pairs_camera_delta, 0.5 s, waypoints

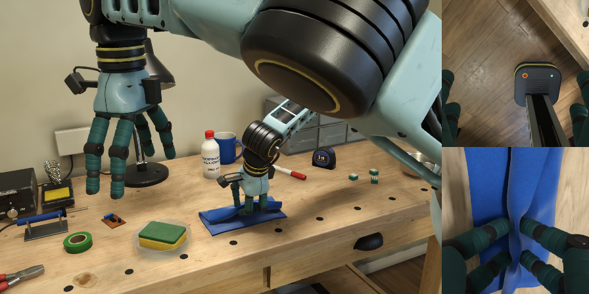R 63 149 978, -12 74 66, -38 -65 66, 6, tips 19 -12 130, 19 10 129, -19 10 129, -19 -11 129. L -119 26 536, 4 94 35, 38 -34 86, 112, tips 19 66 131, 19 -66 131, -19 -66 131, -19 66 131. Camera 524, -3 -94 -35

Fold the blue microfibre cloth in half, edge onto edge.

R: position x=+2 y=+10 z=-3 rotation rx=-0.2 ry=+0.0 rz=+0.0 grip=+21 thumb thumb_x=+0 thumb_y=-10 thumb_z=+1 index index_x=+0 index_y=+11 index_z=+2 middle middle_x=+0 middle_y=+11 middle_z=+2 ring ring_x=+0 ring_y=-11 ring_z=+2 | L: position x=+0 y=+0 z=+0 rotation rx=+0.0 ry=+0.0 rz=+0.1
